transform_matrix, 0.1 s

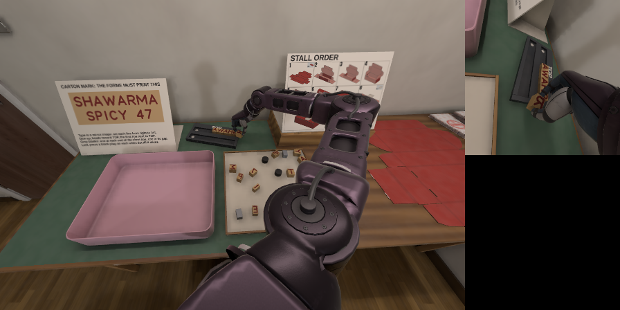R 427 -488 71, -9 0 -100, 99 7 -9, 14, tips 13 20 104, 14 55 105, 5 38 53, -9 35 47, -18 35 43. Base. Head -49 49. Camera 101 -63 524, 43 -50 -75, -76 -65 0
matrix: -0.072 0.993 -0.093 0.427 0.997 0.072 0.001 -0.488 0.007 -0.093 -0.996 0.071; gripper: 0.014; thumb: 0.013 0.020 0.104; index: 0.014 0.055 0.105; middle: 0.005 0.038 0.053; ring: -0.009 0.035 0.047; little: -0.018 0.035 0.043
base: 0.000 0.000 0.000
head: -0.860 0.849

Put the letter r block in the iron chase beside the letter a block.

matrix: 0.228 0.966 -0.119 0.482 0.974 -0.227 0.028 -0.483 0.000 -0.122 -0.993 0.072; gripper: 0.000; thumb: 0.015 0.038 0.099; index: 0.015 0.038 0.100; middle: 0.005 0.037 0.054
head: -0.858 0.849
